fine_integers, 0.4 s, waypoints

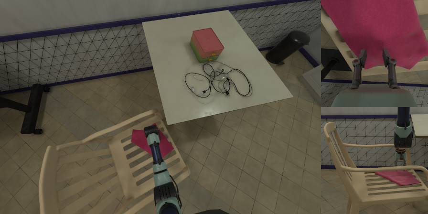R 357 24 478, 1 0 -100, -15 99 0, 43. Base. Camera 255 -11 1345, 35 -7 -93, -20 -98 0
35701,2368,47751,-2384,31264,32,4345,0,0,0

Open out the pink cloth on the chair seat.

38730,1421,48336,-9655,29852,-10,4347,-2,6,-1
